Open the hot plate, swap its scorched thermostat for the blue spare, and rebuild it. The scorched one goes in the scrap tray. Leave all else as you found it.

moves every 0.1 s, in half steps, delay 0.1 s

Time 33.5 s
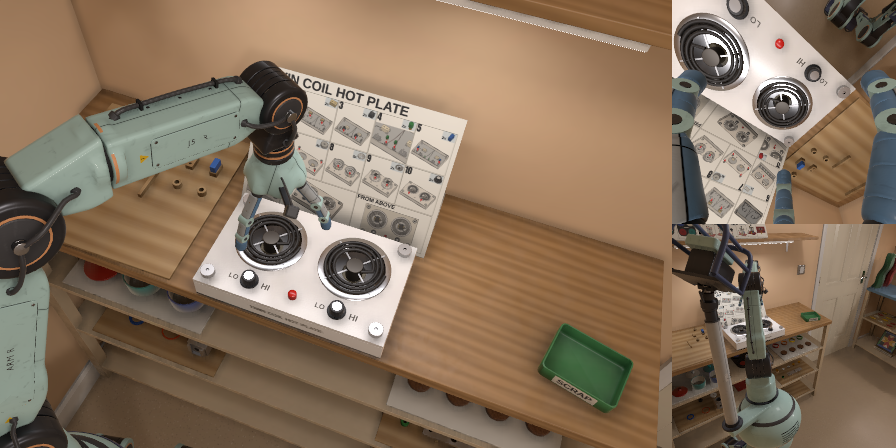C553 R484695401500600500402500520142t500418647i571541647m429541647e416628347

hold
B500499500
B500496499
B501491497
B501486495
B501482494
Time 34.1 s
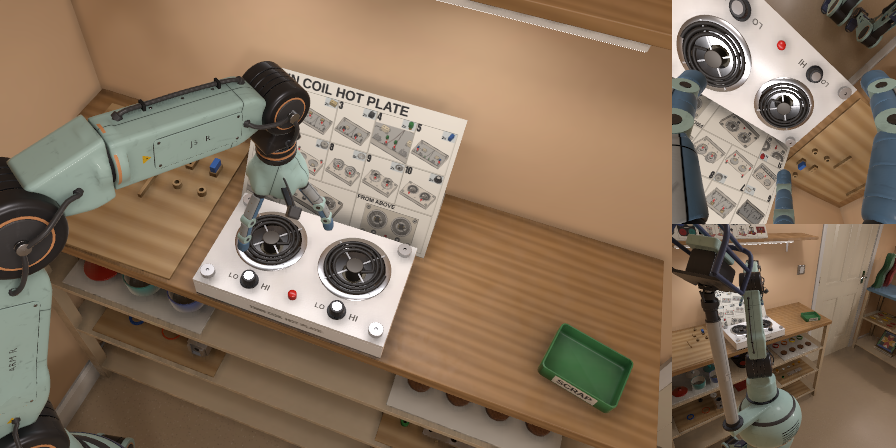C553 R486695401500600500402500520142t500418647i571541647m429541647e418628347

B502478493
B502475491
B502472490
B502469490
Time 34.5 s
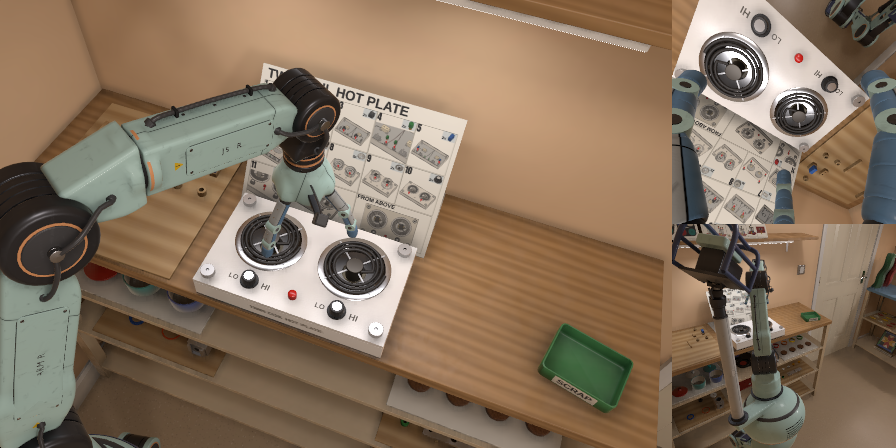C553 R497695398500600500403500522142t500418647i571541647m429541647e428628345

B502467489
B502465488
B503463488
B503463488
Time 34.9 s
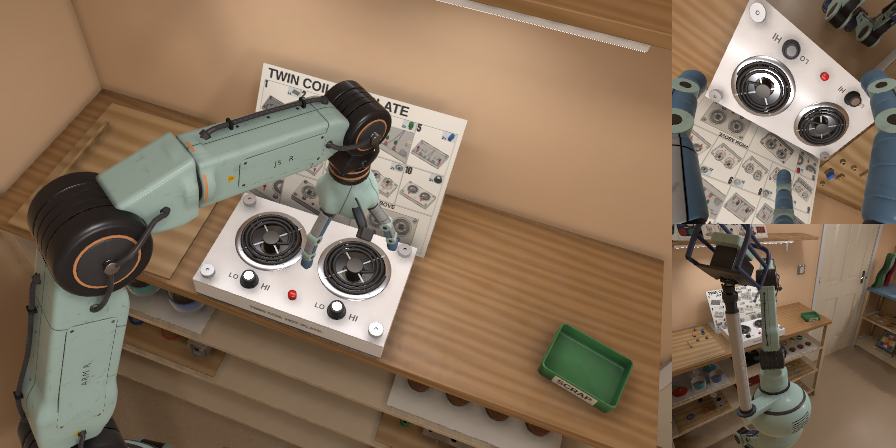C553 R513695392500600500403500526142t500418647i571541647m429541647e443628342

B502463487
B502463487
B503463488
B503465488
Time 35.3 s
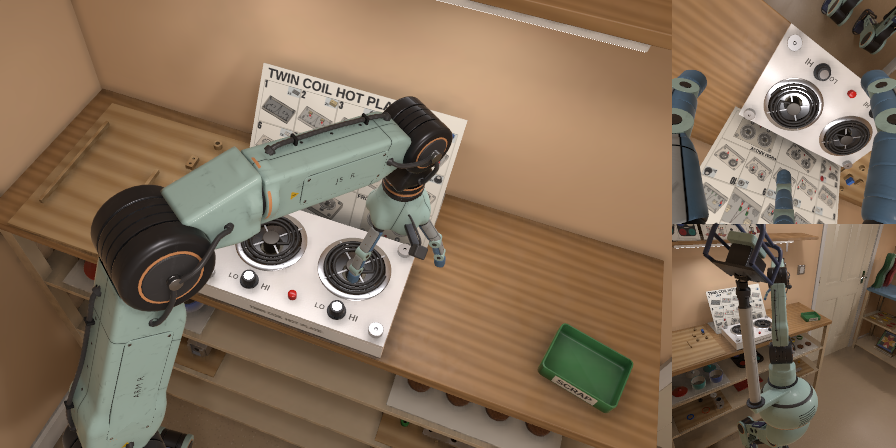C553 R532695385500600500404500529142t500418647i571541647m429541647e460628338

B502467489
B502469490
B502473491
B502476492
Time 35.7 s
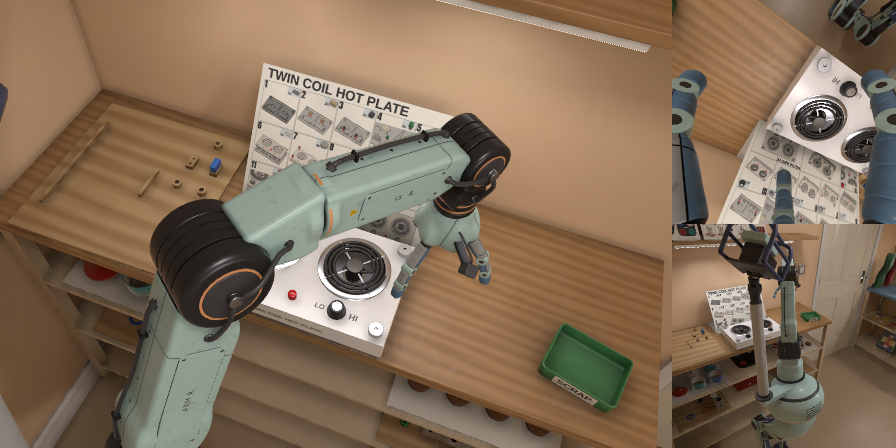C553 R549695379500600500405500532142t500418647i571541647m429541647e475628334

B501479493
B501483494
B501488496
B501492497
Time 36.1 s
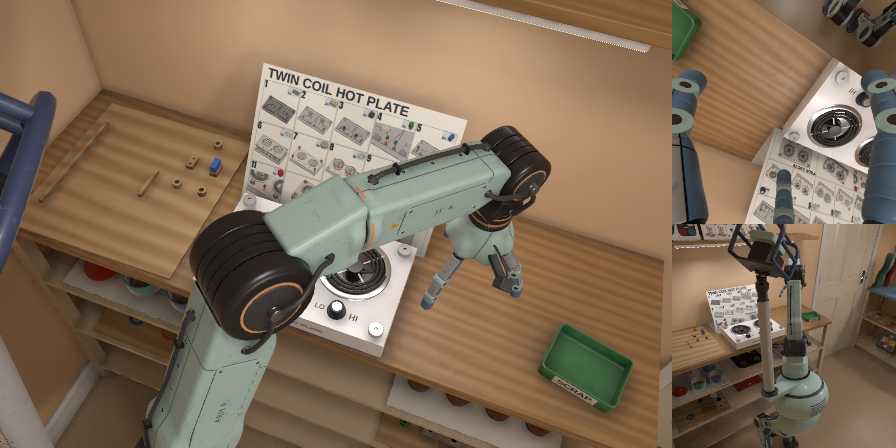C553 R560695374499600500406500535142t500418647i571541647m429541647e484628331

hold
hold
hold
hold
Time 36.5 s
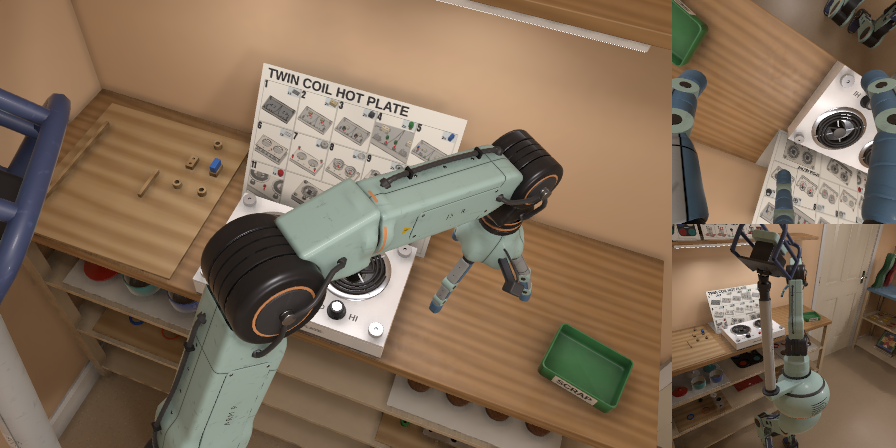C553 R562695373499600500406500535142t500418647i571541647m429541647e486628330

R502502499e500494500
Re501486502
R500502500e501476502
Re503470500
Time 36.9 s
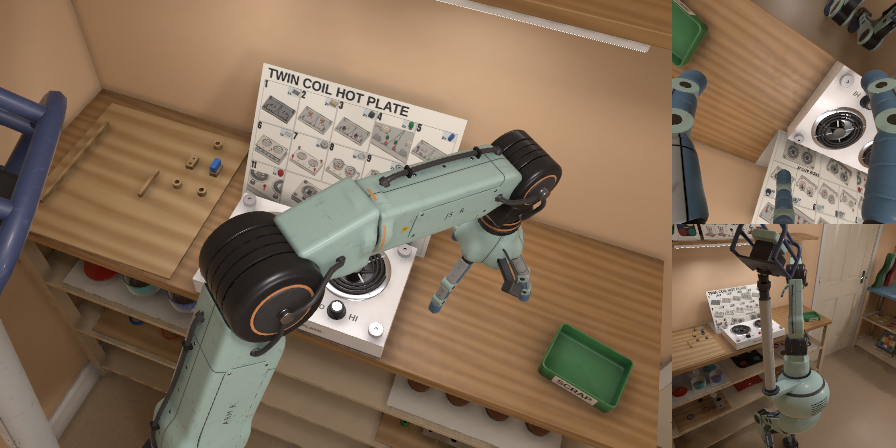C553 R562695373500600500406500535142t500418647i571541647m429541647e486626330

Re504466502
Re504464502
Re505462504
Re505462504
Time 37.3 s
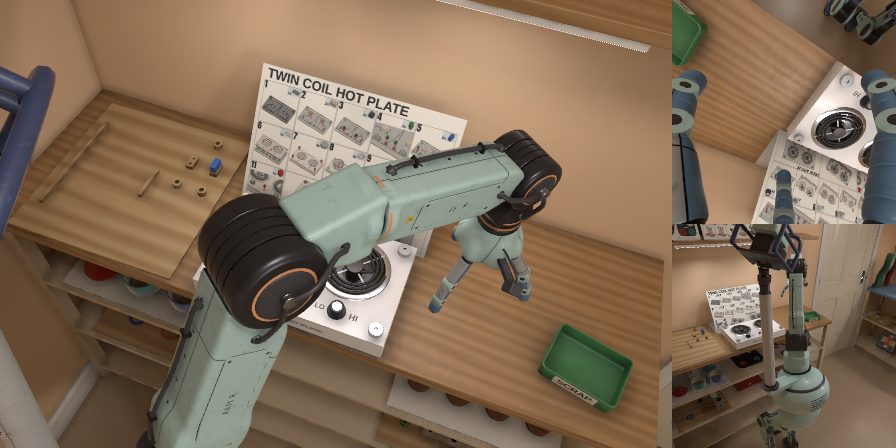C553 R561695373499600500406500535142t500418647i571541647m429541647e487619331

Re507464503
R500500500e505470504
R500498500e504478502
R500498500e503488500
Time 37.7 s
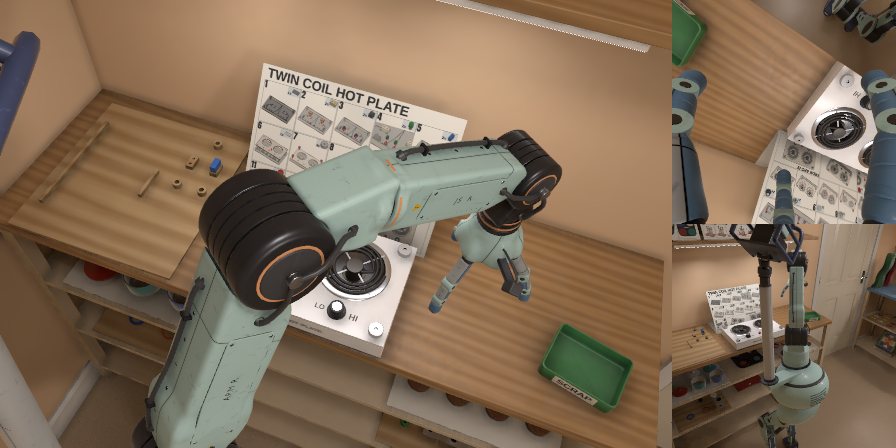C553 R562695373499600500406500535142t500418647i571541647m429541647e488612331

hold
hold
R481504504500498500500t500503500i497498500m503498500
R459512512500496500500t500512500i490494500m510494500
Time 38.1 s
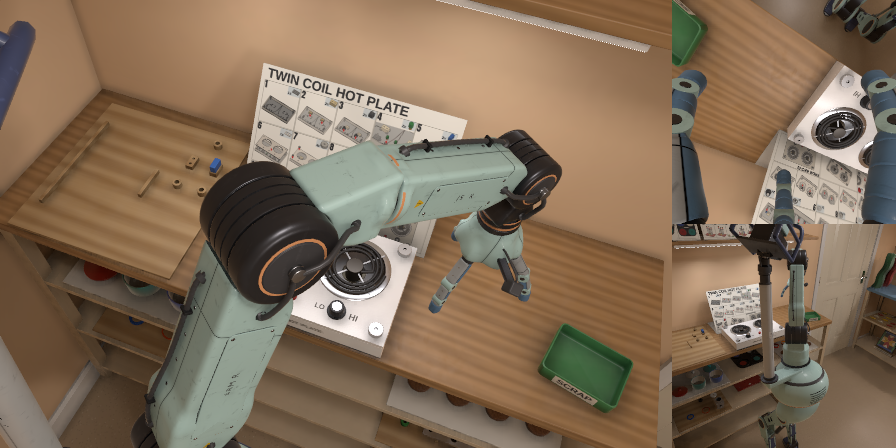C553 R561695373499600500406500535142t500418647i571541647m429541647e489610332

R431522520500492500500i490494500m510494500
R409530524500488500500t500510499i491495499m509495499
R396534526500486500500t500507499i491495499m509495499
R389534528501486502500t500506500i490495500m510495500
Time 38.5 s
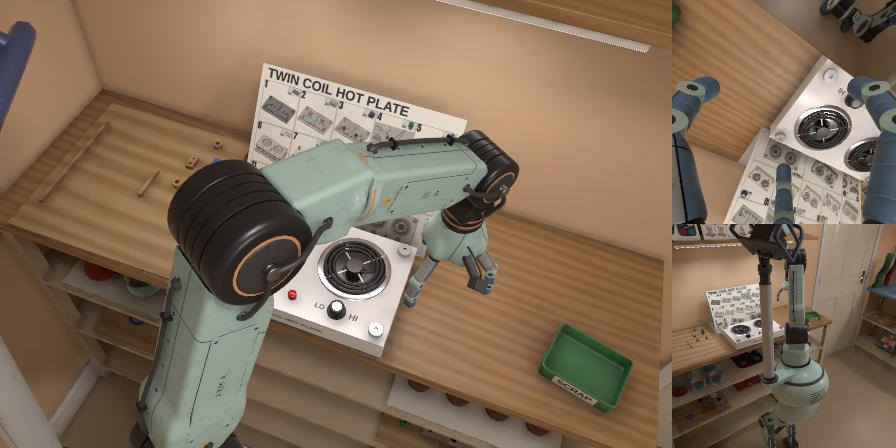C553 R547700377500600499404500529123t500430647i560534647m440534647e481607330

R389536528501488502500t500505500i489494500m511494500
R391536527501488502500t500506500i489494500m511494500
R392536529501486502500t500507500i490494500m510494500
R389536528501486502500t500508500i490494500m510494500
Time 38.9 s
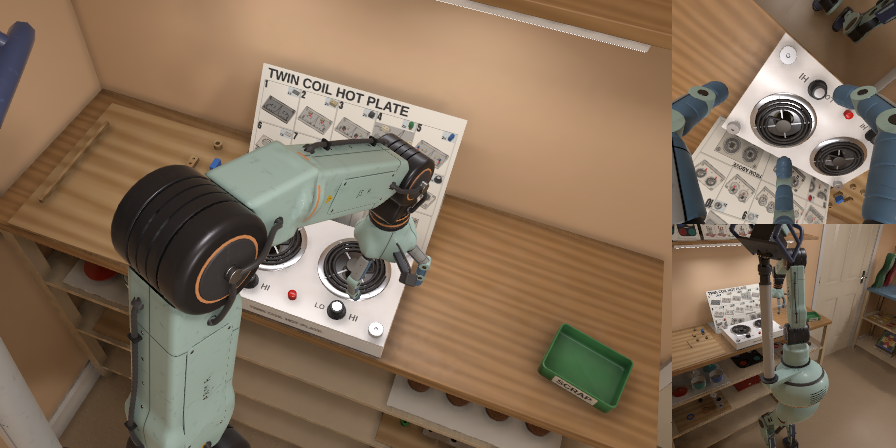C553 R523708383500600499402500520100t500438646i548528647m452528647e472605325

R388536529501486502500t500509500i490494500m510494500
R389536531501488502500t500509500i490494500m510494500
R389536531501486502500t500509500i490494500m510494500
R391536530501486502500t500511500i490494500m510494500
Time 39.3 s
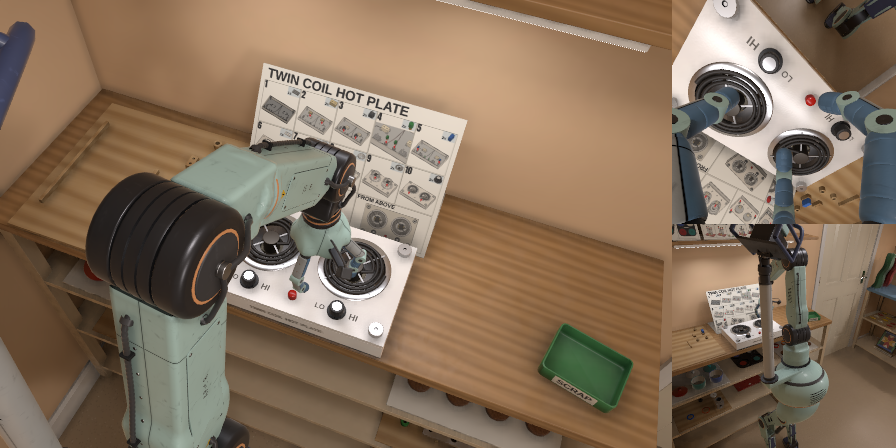C553 R499716389501600500400501510075t500448646i536521647m464521647e468604324

R392536529501488502500t500512500i496497500m504497500
R400532525501488504500t500512500i496498500m504497500
R421526520501490504500t500512500i497498500m503498500
R447518516501494502500t500504499i492496498m508496498
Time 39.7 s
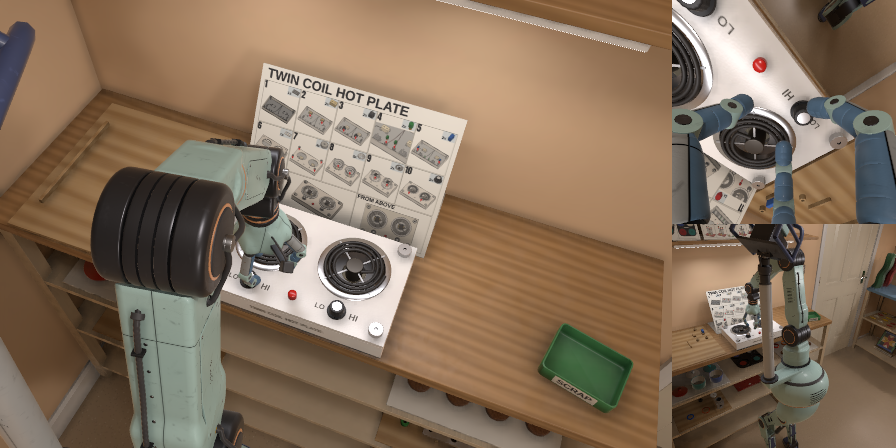C553 R476723395501600500400501499053t500462647i528516647m472516647e467605328

R474508509t500518493i474485487m526485487
Rt500507498i492495497m508495497
R500500500t500521493i480488489m521488489
Rt500493504i515508507m485509507
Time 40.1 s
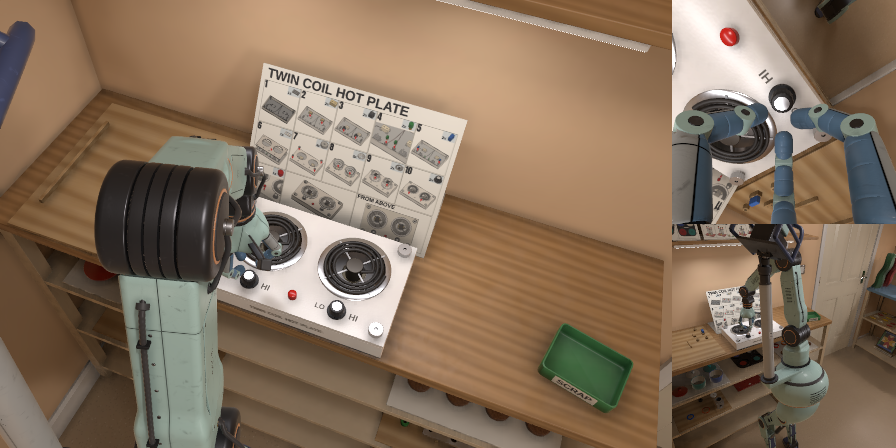C553 R469726397501600500400501497016t500477642i511506640m489506640e466606331

R500504500
R505524496
R510544493500500503500i508505502
R508548494
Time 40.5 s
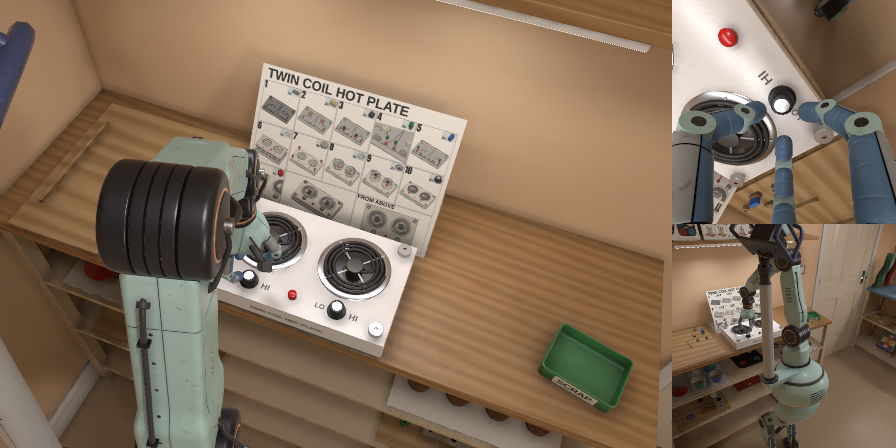C553 R469728396500600500400500497038t500472646i523513646m477513646e467606332

R505536496
R502520496
R502506499
hold
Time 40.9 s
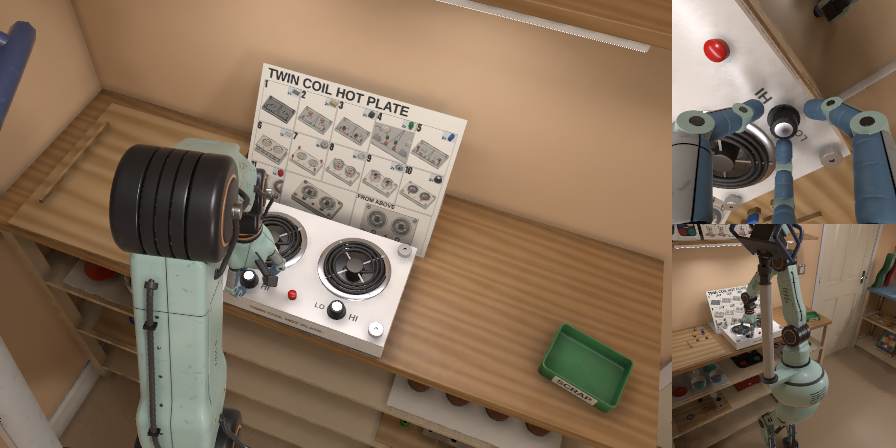C553 R470736395499600500400499497043t500470646i526515646m474515647e468608338

hold
Rt500506500i495498500m505497500
Rt500512500i490494500m511494500
Rt500512500i490494500m511494500
Rt500511500i490494500m500500499
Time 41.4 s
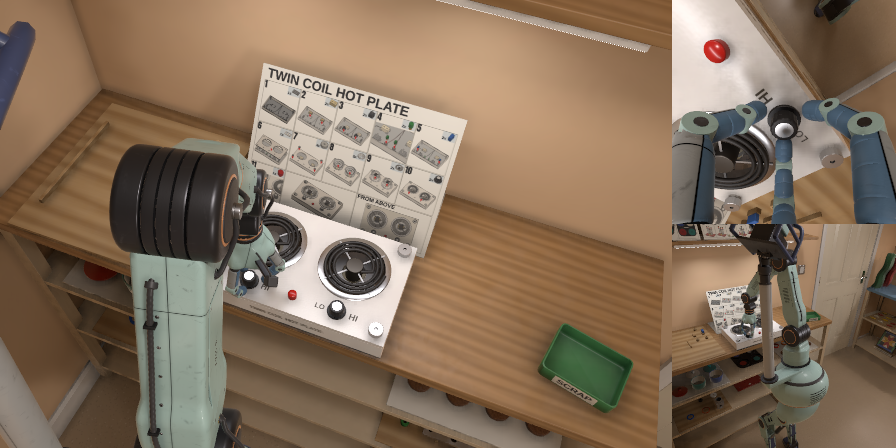C553 R470736395499600500400499497035t500476647i522513647m478513647e468608338

R499500498500498500500t500500499i498499499m504498498
Rt500506496i491495494m513492493
Rt500509493i487492490m520488489
Ri487493492m518490491
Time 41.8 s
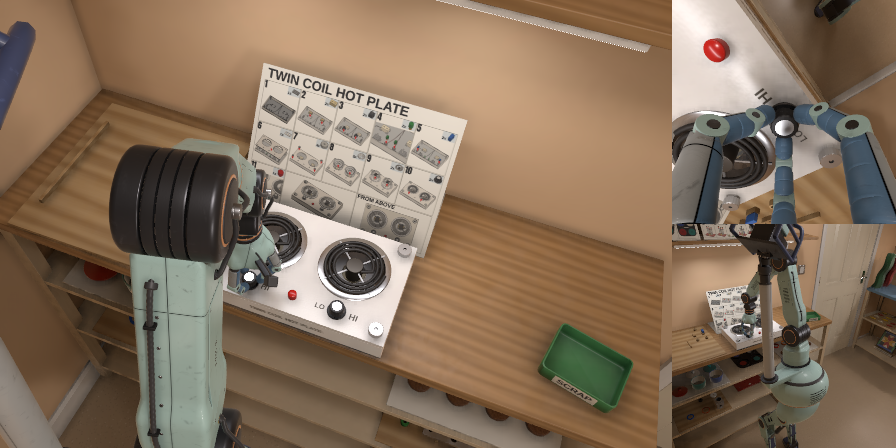C553 R470736395499600500400499496024t500482646i516509646m481511647e467608338

Rt500512495i486493493m519490491
R500498500
R500492500
R500478500
R499464498500500497500
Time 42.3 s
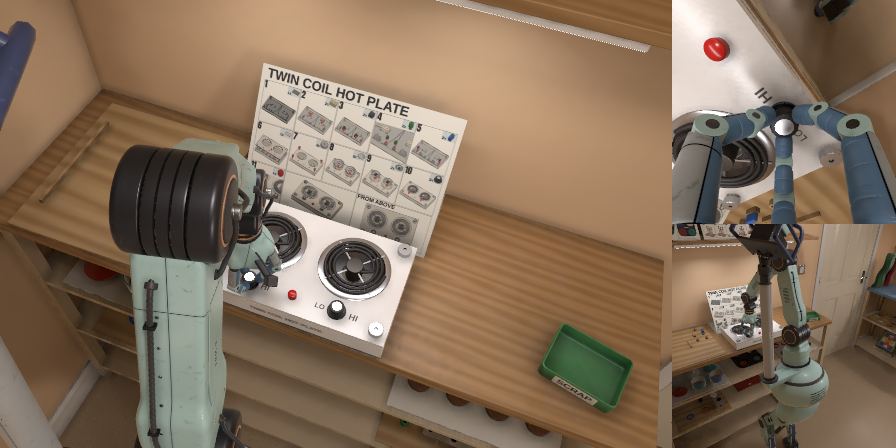C553 R470735395499600500400499496022t500483646i516508645m482511646e467608337

R500460497
R500466497i485494492m518488490
R500480500
hold
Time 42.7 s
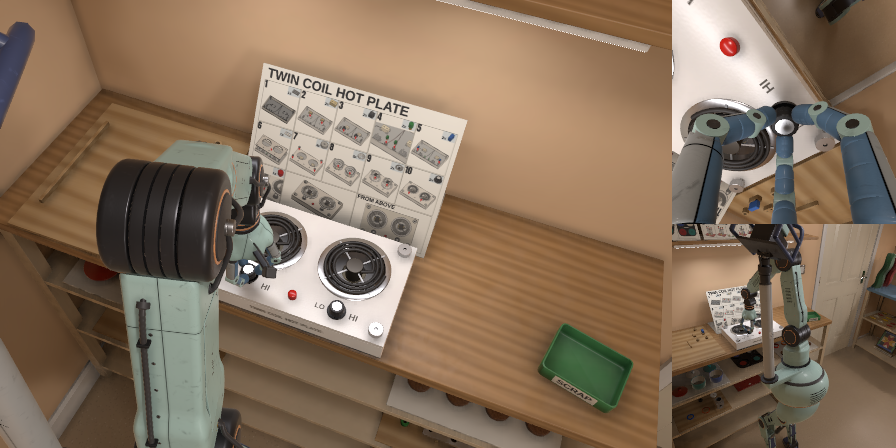C553 R470728395500600501400501496021t500483646i516508645m482511647e467606331

hold
hold
R522496496
R549490489
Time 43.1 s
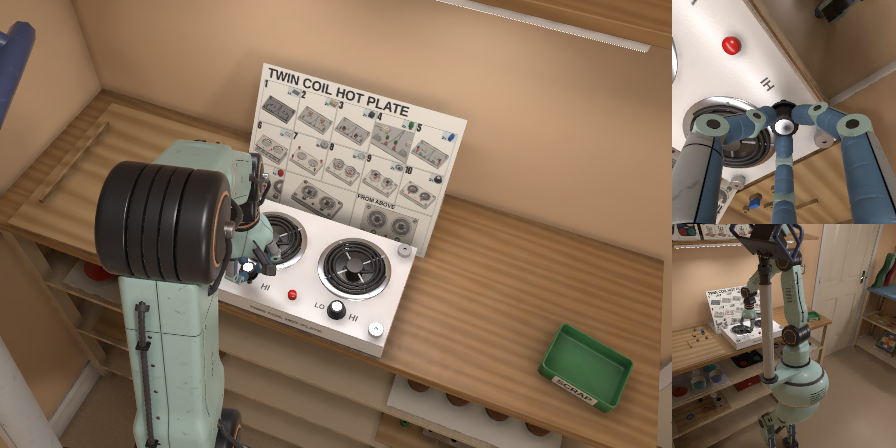C553 R470727395500600500400500496021t500483646i516508645m482511647e467606330

R583484482
R610482478i485495493m518488490
R622482478t500512494i483494492m519487489
R626488483t500514493i481493490m521486487
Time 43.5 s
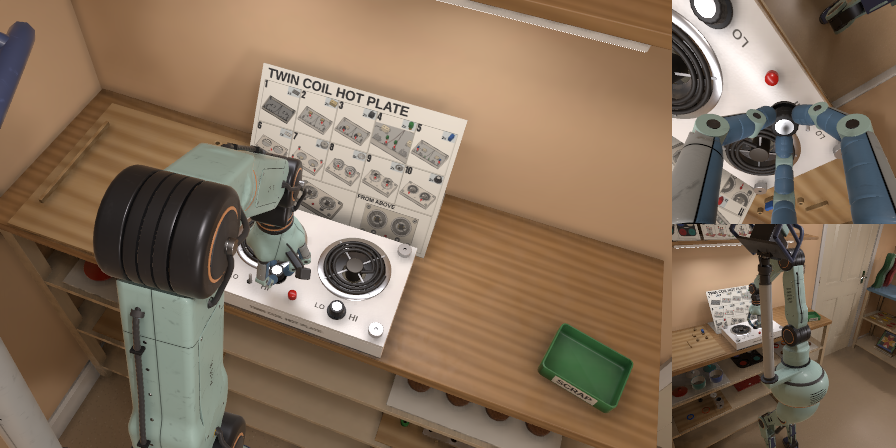C553 R487724392500600501400500496021t500483646i516508645m482511647e468605327

R627500495t500516492i479491488m524485485
R627512502t500517491i479491487m525485484
R627520509
R628524513t500516491
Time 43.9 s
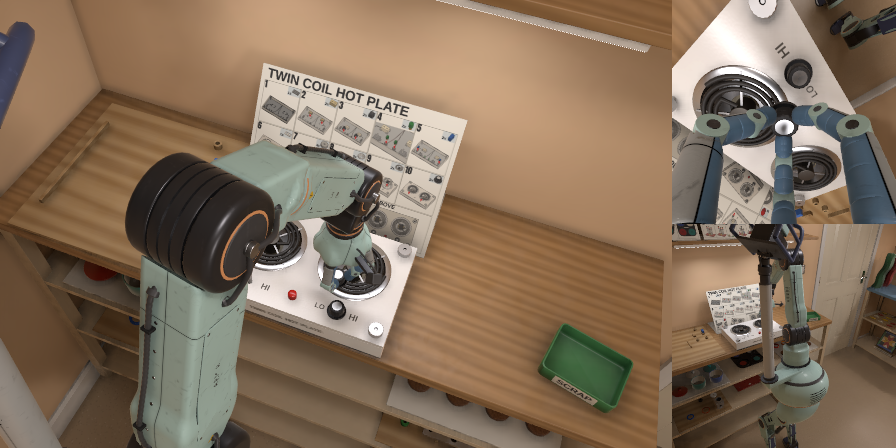C553 R514723390499600501400499496021t500483645i515508645m482510647e476607333

R626528517
R622534523499500498500
R615546533
R611556541
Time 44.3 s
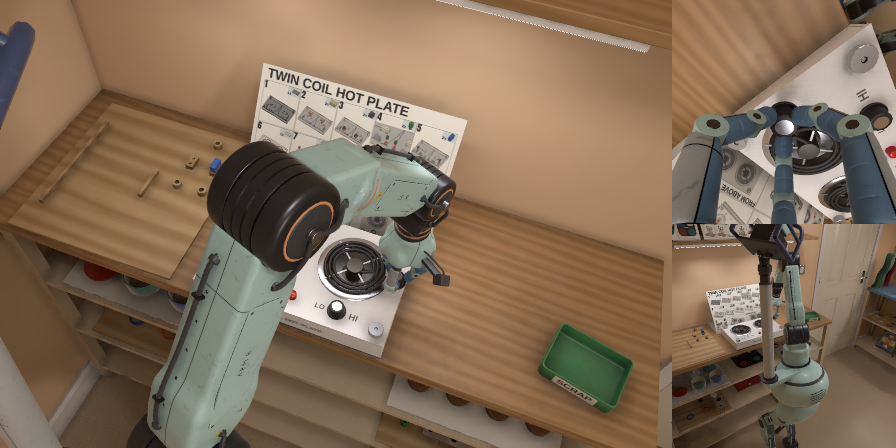C553 R541729394499600500400499496021t500484645i515509645m482510647e491616344

R607560546
R596560544
R575562535500500497500
R550558525
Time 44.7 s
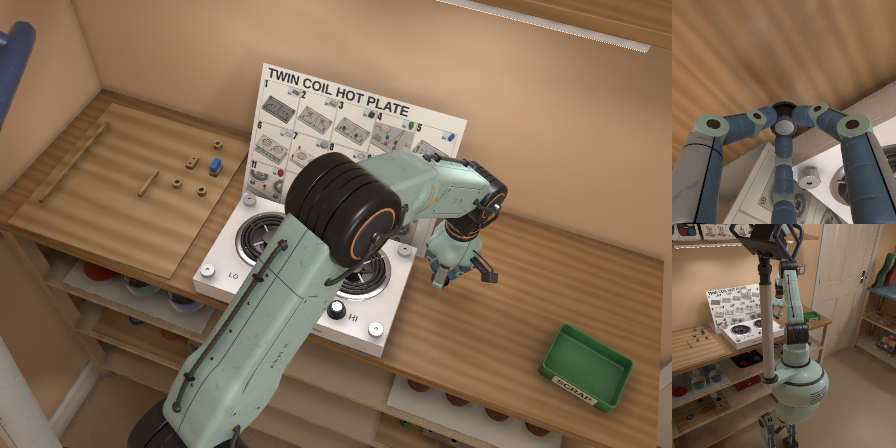C553 R564741403498600499400498496021t500484645i515509645m482510647e509632356

R525542514
R506528505
Rt500513494i482493491m522486487
R500504500t499510495i486495493m518488490
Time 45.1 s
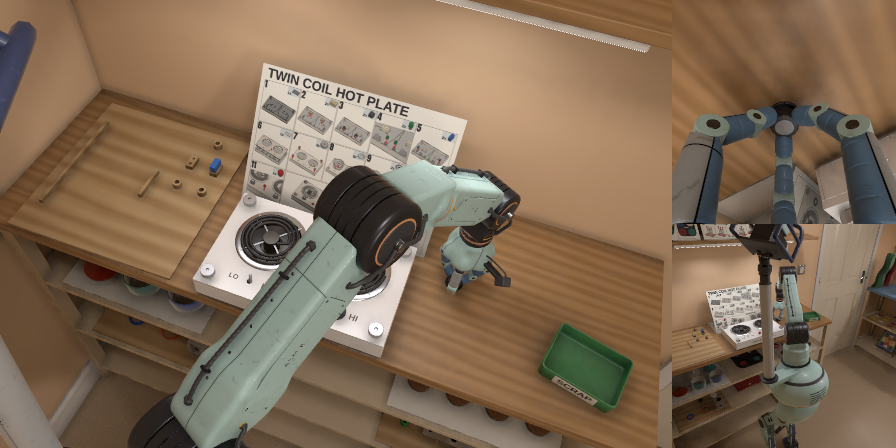C553 R571751406499600499400499496021t500484645i515509645m482510647e515641360

hold
hold
R498502501t500508496i489496495m514491493
Rt500503499i496499499m505497498
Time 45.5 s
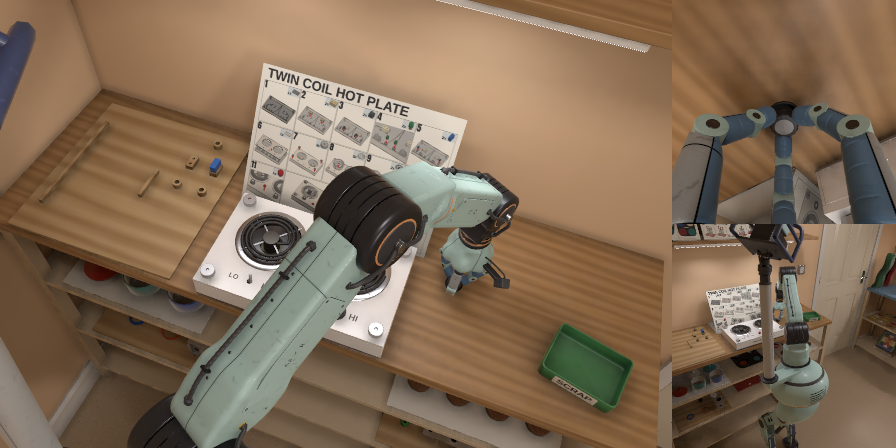C553 R571751406499600500400499496021t500483645i515509645m482510647e515641360

Rt500499500i501501500m499501500
R500496500t500497500i503502500m497502500
R500478500t500495500i504503500m496502500
R496458498t500490500i509505500m493504499
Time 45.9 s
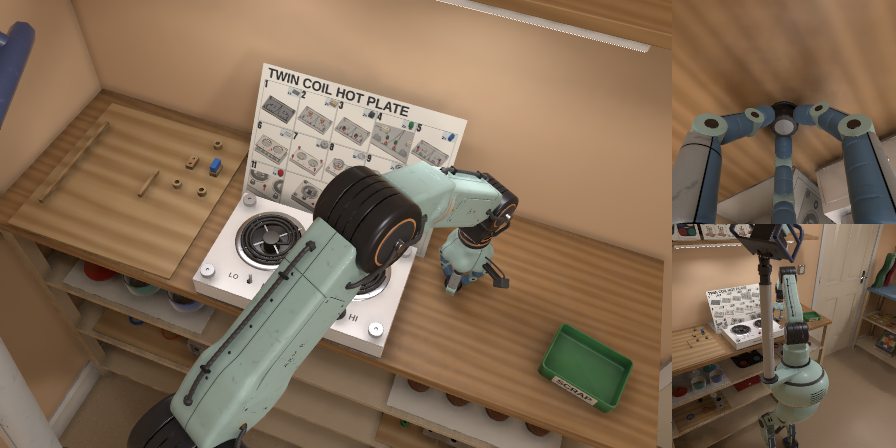C553 R571751406500600500400499496026t500481646i517510646m480511647e515641360

R476440488i507504501m495503500
R452430478t500494501m497502500
R422442467i502501501
R401458458
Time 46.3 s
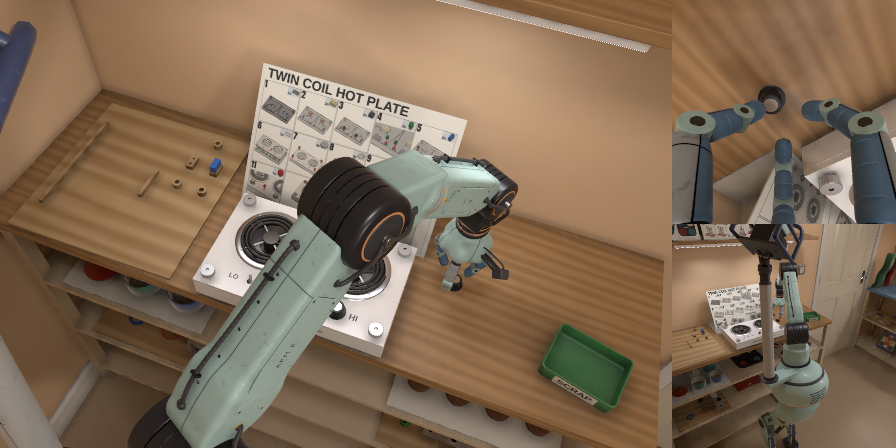C553 R566739404500600500400500496042t500472646i524514646m474514647e509632355

R392466452
R388468450
R386470449i501500500
R388474450
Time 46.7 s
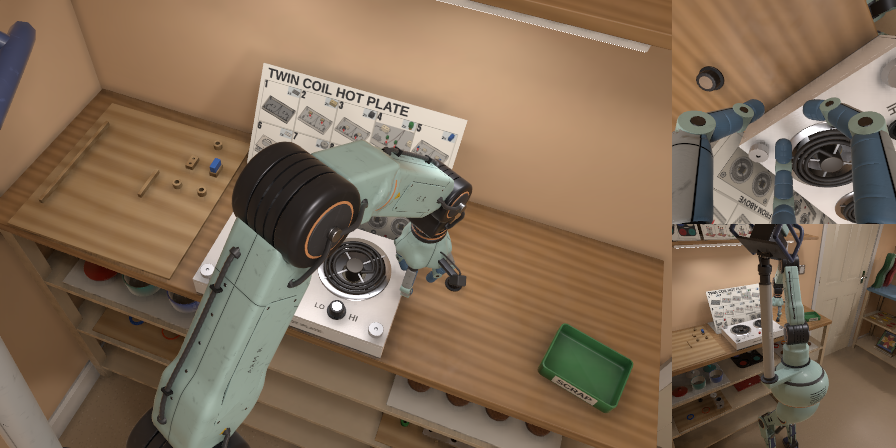C553 R543731394500600500400500496043t500471647i525514647m474514647e492616345

R389482452
R393492454
R416498462
R442500475
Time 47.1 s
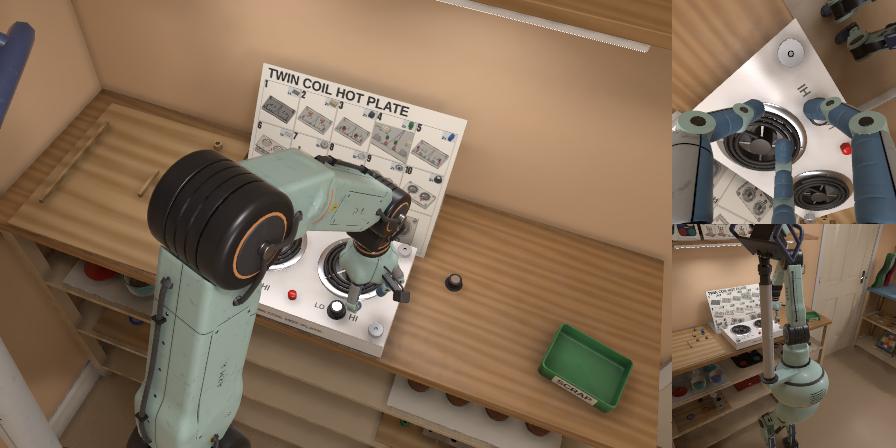C553 R519727383501600500400501496043t500471647i526514647m474514647e477607332

R472500488
hold
hold
hold
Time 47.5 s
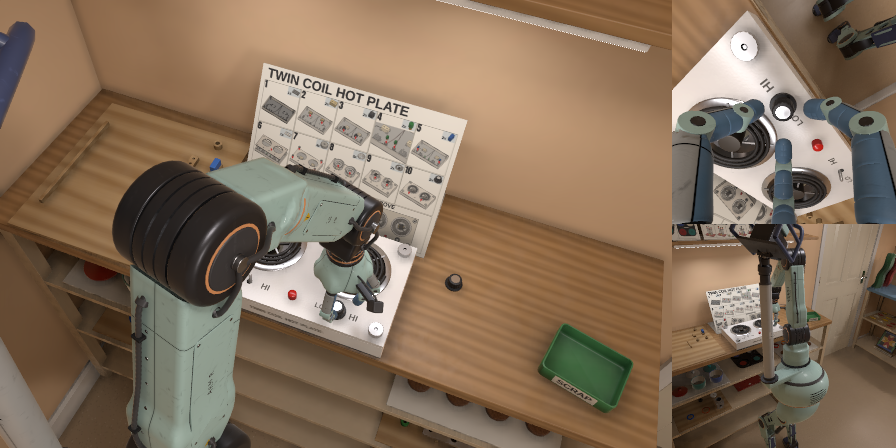C553 R511727379500600500400500496043t500471647i526514647m474514647e472606328

R498522504
R496544505
R498546504
R498536501
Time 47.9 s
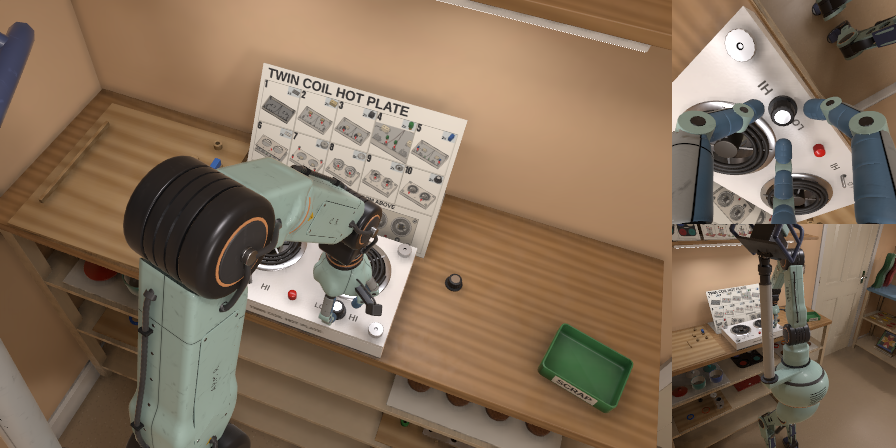C553 R511731380500600500400500496043t500471647i526514647m474514647e475607331

R499520498
R500506500
hold
hold
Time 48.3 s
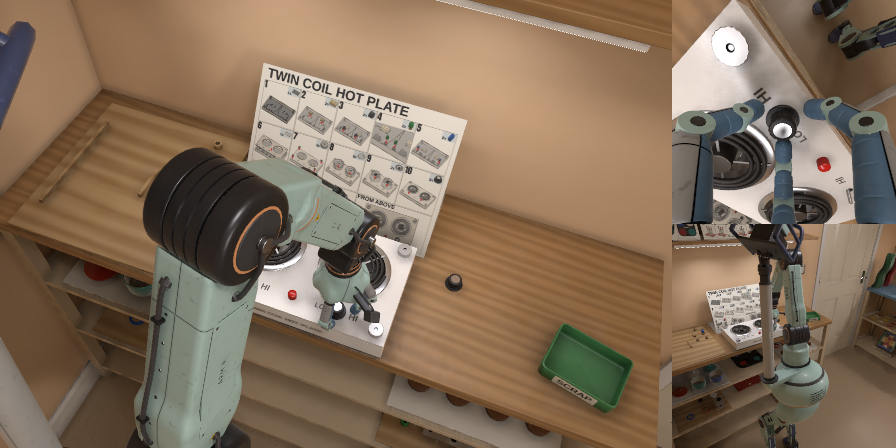C553 R511736380500600500400500496043t500471647i526514647m474514647e477608335

Rt500506500i494497500m506497500
Rt500512500i489494500m511494500
Rt500513500i489494500m511494500
Rt500507499i494497499m506497499
Rt500502497i496498496m505497496
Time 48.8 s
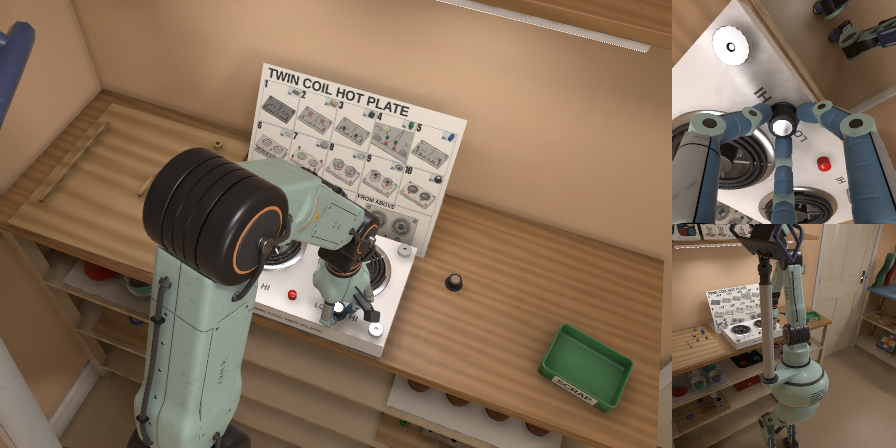C553 R511736380500600500400500496026t500480647i518510647m481511648e477608334

Rt500506495i491494493m512492492
R500498500t500510494i487492492m516490490
R500490500i488494494m514491492
R500478500502500499500
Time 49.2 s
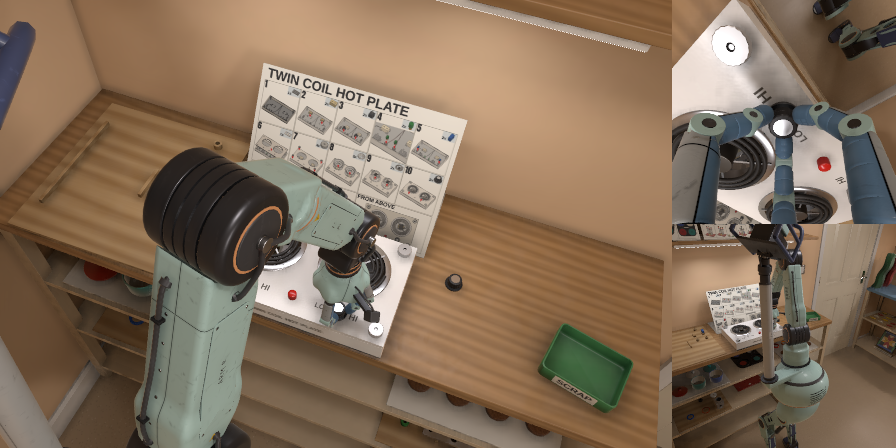C553 R511736380500600500400500496023t500481645i516508645m483510645e477608334

R499462498
R500450497t500510495i488494493m515490491
R500462497t500512495i486492492m516491491
Rt500508497i489494494m511495495
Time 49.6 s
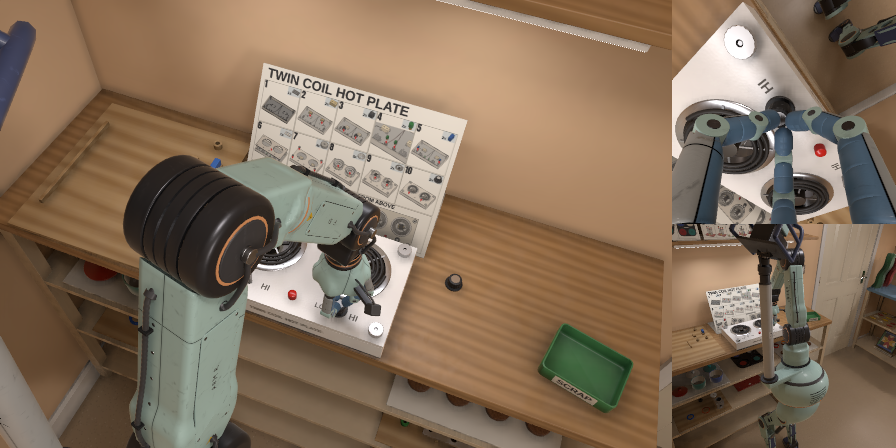C553 R511729380500600501400500496002t500489641i507504640m493503640e473606329

Rt500494506i507504507m493505508
Rt500495505i506504507m494505507
Rt500494504i507504505m493505505
Rt500500499i499500500m501500500
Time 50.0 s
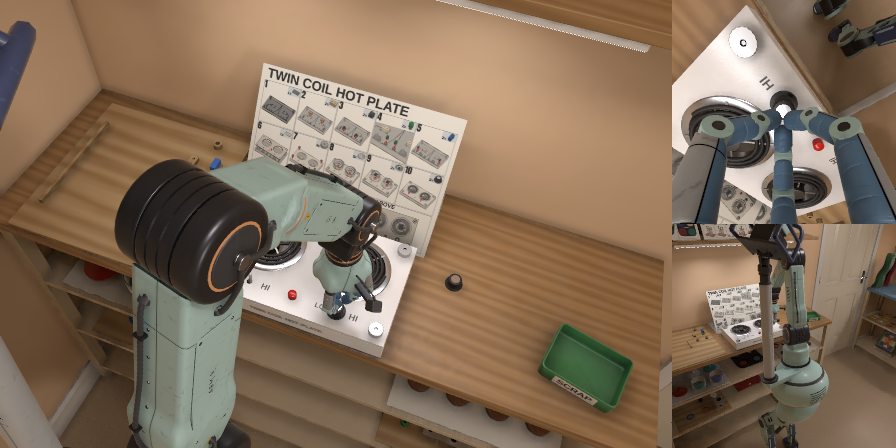C553 R511727380500600500400500496008t500487645i510505645m490505645e473606328

R501498502t500497499i502502499m498501499
R501496502t500490500i509505500m491505500
R500498500498500501500t500485501i514508501m486508501
Rt500488501i513507501
